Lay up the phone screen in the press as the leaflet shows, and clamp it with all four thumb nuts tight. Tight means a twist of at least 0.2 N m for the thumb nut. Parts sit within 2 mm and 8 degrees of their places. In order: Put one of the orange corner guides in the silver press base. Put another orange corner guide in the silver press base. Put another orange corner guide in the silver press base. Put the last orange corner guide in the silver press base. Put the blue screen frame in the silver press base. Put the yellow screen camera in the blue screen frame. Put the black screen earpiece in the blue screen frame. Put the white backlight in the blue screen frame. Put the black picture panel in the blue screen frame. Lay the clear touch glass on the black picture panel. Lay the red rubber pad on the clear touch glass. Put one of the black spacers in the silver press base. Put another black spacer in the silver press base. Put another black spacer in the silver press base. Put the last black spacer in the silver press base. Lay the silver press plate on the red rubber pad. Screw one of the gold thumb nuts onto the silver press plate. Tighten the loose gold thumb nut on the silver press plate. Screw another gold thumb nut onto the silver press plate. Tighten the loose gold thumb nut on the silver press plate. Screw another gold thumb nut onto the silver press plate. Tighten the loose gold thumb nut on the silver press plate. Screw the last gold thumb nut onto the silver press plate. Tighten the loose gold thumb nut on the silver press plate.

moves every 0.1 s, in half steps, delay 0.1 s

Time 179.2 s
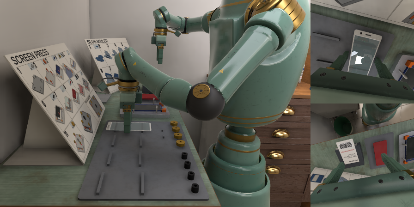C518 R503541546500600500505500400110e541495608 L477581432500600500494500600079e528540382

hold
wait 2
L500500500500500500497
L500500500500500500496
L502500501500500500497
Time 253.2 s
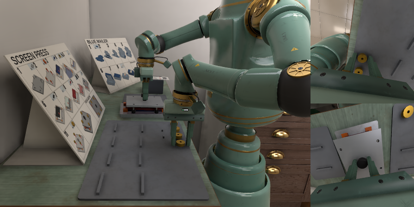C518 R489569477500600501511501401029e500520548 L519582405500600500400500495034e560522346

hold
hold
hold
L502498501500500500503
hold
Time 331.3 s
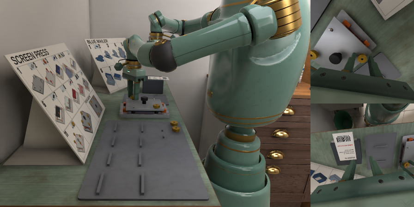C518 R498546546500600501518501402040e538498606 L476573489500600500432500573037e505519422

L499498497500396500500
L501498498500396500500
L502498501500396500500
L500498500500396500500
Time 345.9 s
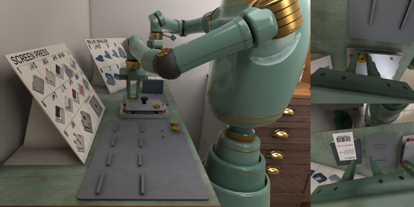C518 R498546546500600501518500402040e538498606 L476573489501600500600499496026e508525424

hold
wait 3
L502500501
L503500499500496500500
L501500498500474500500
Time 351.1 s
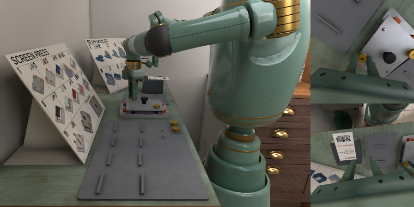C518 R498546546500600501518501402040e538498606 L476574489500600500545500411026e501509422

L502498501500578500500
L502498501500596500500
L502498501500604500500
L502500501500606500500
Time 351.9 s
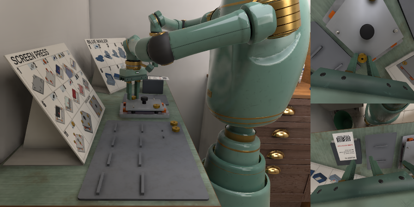C518 R498546546500600501518500402040e538498606 L476574489500600500418500442026e503514422

L502498497500606500500
L501498498500604500500
L500500500500604500497
L500500500500606500497
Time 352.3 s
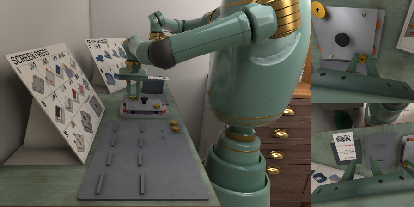C518 R498546546500600501518500402040e538498606 L476573489500600500402500518025e504517422

L500500500500606500500
L500498500500604500500
L500498500500604500500
L503500499500606500500
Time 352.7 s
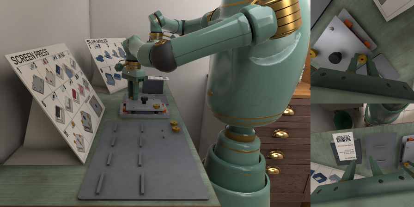C518 R498547546500600501518500402040e538498606 L476574489500600500444500583025e505519422

L503498499500606500500
L503498499500606500500
L503498499500606500500
L503498499500606500500
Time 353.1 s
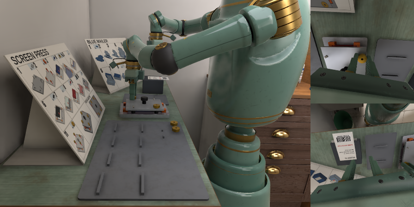C518 R498547546500600501518500402040e538498606 L476574489500600500521500598025e506521423

L501498498500606500500
L501498498500606500500
L501498498500606500500
L499498497500602500500
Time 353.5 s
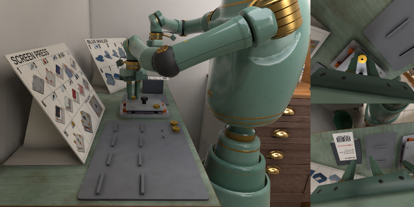C518 R498546546500600501518500402040e538498606 L476574489500600500585500553025e507523424

L499498497500586500500
L499498497500564500500
L499498497500534500500
hold
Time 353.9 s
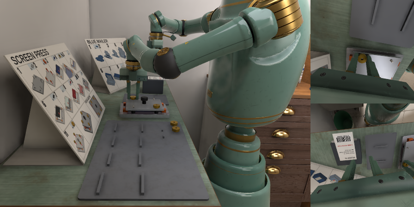C518 R498546546500600501518500402040e538498606 L476574489500600500600500498025e508525424

hold
L499498497500500500511
hold
hold
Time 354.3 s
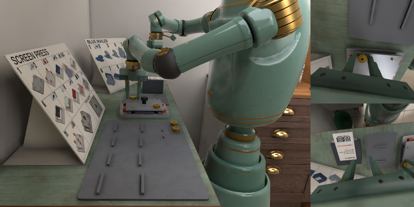C518 R498546546500600501518500402040e538498606 L476574489500600500600500496036e508525424

hold
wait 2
L501498498500494500500e503506502
L503498499500472500500
L503498502500448500500
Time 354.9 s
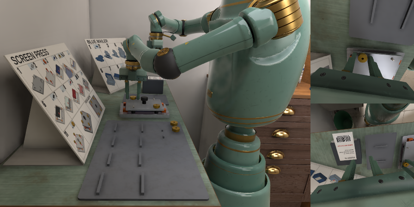C518 R498546546500600501518500402040e538498606 L476573488500600500600500498036e508525424

L502498501500422500500
L500498500500404500500
L501498498500398500500
L501500498500396500500
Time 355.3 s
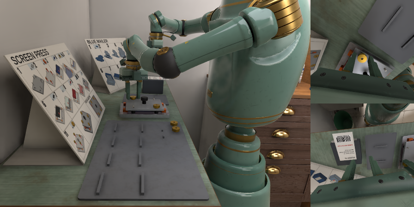C518 R498546546500600501518500402040e538498606 L476573489500600500586500550036e508524424

L502500501500394500500
L502498501500394500500
L500498500500396500500
L500498500500396500500
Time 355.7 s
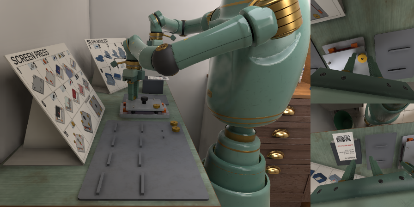C518 R498546546500600501518500402040e538498606 L476573489500600500524500597036e506522423

L500498500500396500500
L500498500500396500500
L501500498500396500500
L501500498500396500500
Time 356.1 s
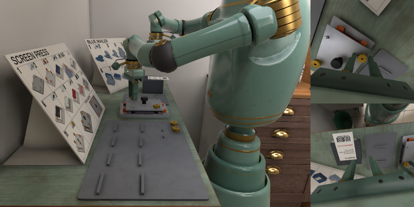C518 R498546546500600501518500402040e538498606 L476573489500600500449500586036e505519422

L500498500500396500500e497494501
L500498500500394500500
L502500501500396500500
L501500498500396500500
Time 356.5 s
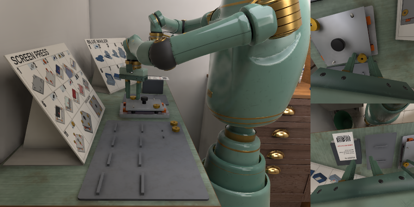C518 R498546546500600501518500402040e538498606 L476573489500600500403499523036e504517422

L501498498500396500500
L501498498501396498500
L501498498501396498500
L500498500500394500500
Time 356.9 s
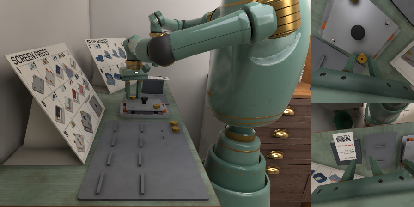C518 R498546546500600501518500402040e538498606 L476573489500600500415500447036e503514421

L502500501500394500500
L500500500500396500500
L501500498500396500500
L501500498500400500500
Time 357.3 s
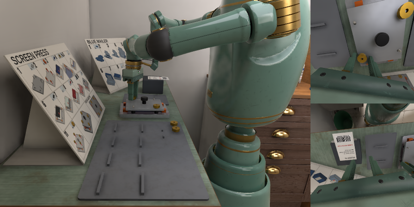C518 R498546546500600501518500402040e538498606 L476573489500600500479500402036e502511421

L500498500500414500500
L502498501500434500500
L502498501500462500500
hold
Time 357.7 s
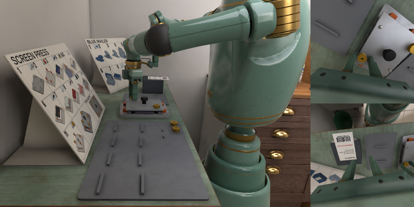C518 R498546546500600501518500402040e538498606 L476573489500600499542499409036e501508422

hold
L500500500500500500492
hold
L500498500500500500492
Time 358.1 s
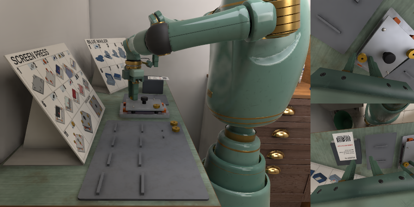C518 R498546546500600501518500402040e538498606 L476573489500600499547499412030e501508422

hold
L500498500502502501492
hold
L501498498500500500492
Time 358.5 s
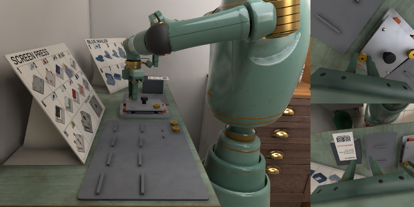C518 R498546546500600501518500402040e538498606 L476573489500600499547500412026e501508422

hold
hold
L501498498500524500500
L501498498500552500500
L501498498500578500500
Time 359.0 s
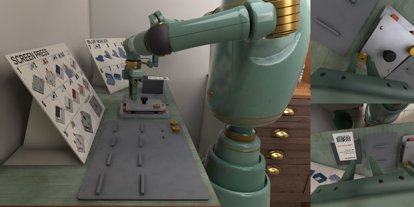C518 R498547546500600501518500402040e538498606 L476573489500600500535500406026e501508421

L501498498500598500500
L501498498500606500500
L501498498500608500500
L501498498500606500500
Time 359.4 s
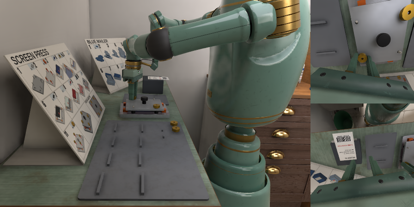C518 R498547546500600500518500402040e538498606 L476573489500600500464500407026e502511421

L501498498500608500500
L502498497500608500500
L502498497500608500500
L502498497500608500500
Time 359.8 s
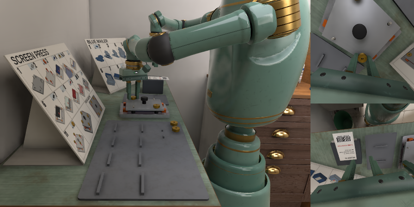C518 R498547546500600500518500402040e538498606 L476573489500600500408500461026e503514422

L502498497500608500500
L501498496498608499500e508518503
L501498496497604501500
L501498496499588502500
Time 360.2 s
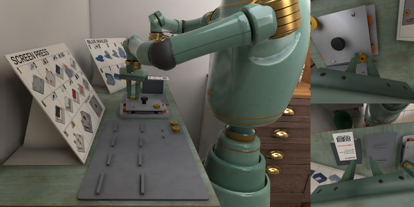C518 R498547546500600500518500402040e538498606 L476574489500600501409500541026e504518422

L499498497500564500500
L499498497500536500500
hold
hold
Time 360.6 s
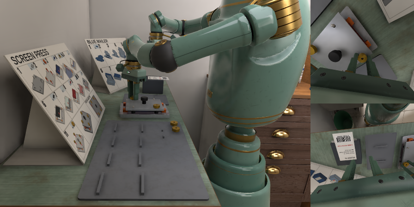C518 R498546546500600501518500402040e538498606 L476574489501600501432500573026e505519422

hold
L499498497499518502500
L502498497499536502500
L502498497499542502500
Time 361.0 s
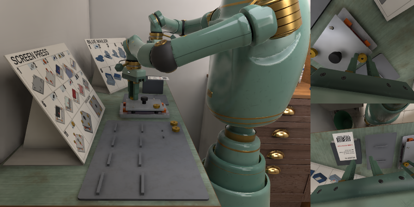C518 R498547546500600501518500402040e538498606 L476574489500600500439500580026e505520422

L501498498500542500500
L501498498500534500500
L501498498500526500500
L501498498500514500500
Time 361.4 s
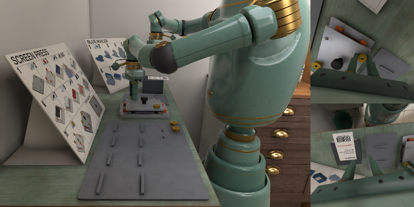C518 R498546546500600501518500402040e538498606 L476574489500600500464500593026e506520422

hold
hold
L501498498500518500500
L501498498500536500500
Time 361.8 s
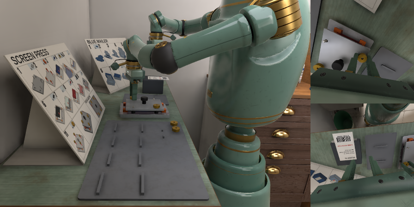C518 R498547546500600501518500402040e538498606 L476574489500600500469500595026e506521422

L501498498500544500500
L501498498500542500500
L500498500500534500500
L500498500500524500500
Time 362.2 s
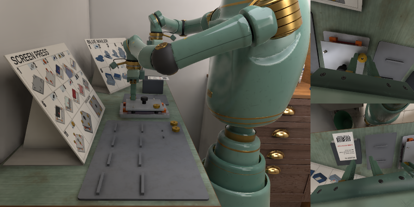C518 R498547546500600501518500402040e538498606 L476574489500600500500500600026e506521423

L500498500500514500500
hold
hold
L500498500500518500500
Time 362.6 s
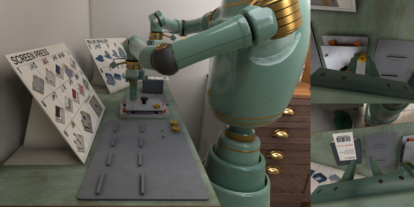C518 R498546546500600501518500402040e538498606 L476574489500600500509500600026e506522423

L500498500500536500500
L500498500500544500500
L499496502502544501500
L499496502502534501500
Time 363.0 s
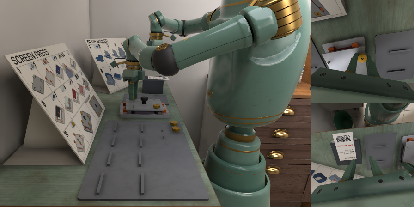C518 R498546546500600501518501402040e538498606 L476574488501600500535500594026e507522423

L497496501500524500500
L499496502500514500500
hold
hold
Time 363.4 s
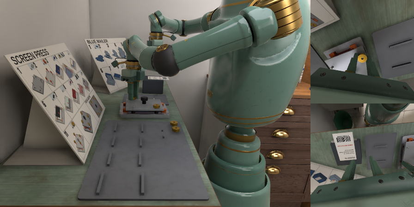C518 R498546546500600501518501402040e538498606 L476574488501600500549500587026e507523423

L499498502502518501500
L499498502502536501500
L499498502502542501500
L499498502502542501500
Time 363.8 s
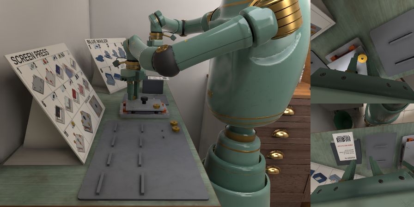C518 R498546546500600501518501402040e538498606 L476574488501600500563500578026e507523423

L499498502502536501500
L499498502502526501500
L499498502500514500500
hold
